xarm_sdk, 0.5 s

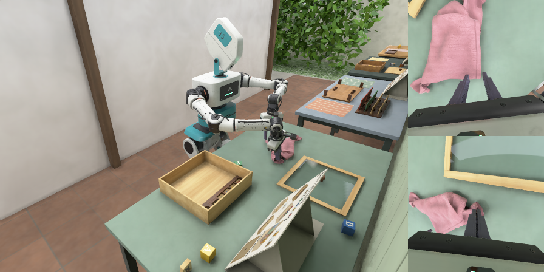R 595 -128 37, -1 35 -94, 2 -94 -35, 3. L 446 34 47, -1 0 -100, -65 -76 0, 40. Base. Camera 1051 -1226 801, -60 64 -48, 74 67 -3
right.set_servo_cartesian([594.7, -127.8, 36.8, -159.4, -0.2, 1.3])
right.set_gripper_position(17)
left.set_servo_cartesian([446.3, 34.4, 46.7, 179.9, 0.5, -40.5])
left.set_gripper_position(265)
base.move(0.0, 0.0, 0.0)

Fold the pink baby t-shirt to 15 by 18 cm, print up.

right.set_servo_cartesian([594.7, -127.9, 36.9, -159.5, -0.2, 1.3])
right.set_gripper_position(13)
left.set_servo_cartesian([445.5, 33.4, 42.7, 180.0, 0.1, -40.9])
